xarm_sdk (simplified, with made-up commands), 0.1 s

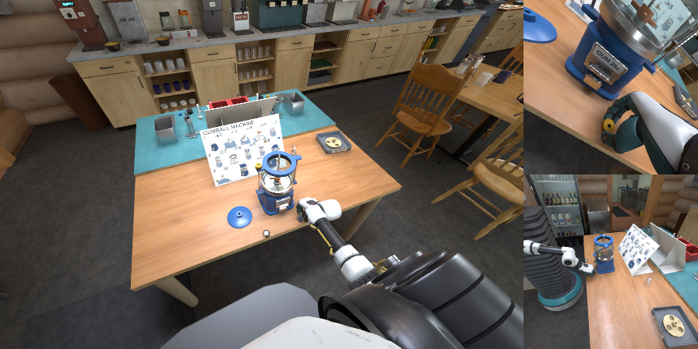R 416 -413 17, 0 0 -100, 100 -7 0, 19, tips 15 30 124, 24 64 126, 6 64 125, -9 40 62, -21 40 56. Base. Head -25 48. Camera 62 -38 839, 61 -28 -74, -42 -91 0
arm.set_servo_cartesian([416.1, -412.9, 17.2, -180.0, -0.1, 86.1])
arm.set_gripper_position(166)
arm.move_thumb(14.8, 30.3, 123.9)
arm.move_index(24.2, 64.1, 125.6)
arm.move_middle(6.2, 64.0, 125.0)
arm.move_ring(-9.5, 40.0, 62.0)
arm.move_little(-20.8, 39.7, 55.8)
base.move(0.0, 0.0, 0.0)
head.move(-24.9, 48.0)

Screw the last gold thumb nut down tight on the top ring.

arm.set_servo_cartesian([415.8, -412.4, 27.6, -180.0, -0.1, 86.1])
arm.set_gripper_position(33)
arm.move_thumb(16.4, 45.0, 119.1)
arm.move_index(22.4, 55.4, 123.0)
arm.move_middle(6.0, 57.1, 122.6)
arm.move_ring(-9.5, 40.0, 59.2)
arm.move_little(-20.8, 39.7, 53.9)
base.move(0.0, -0.1, 0.0)
head.move(-24.8, 48.1)
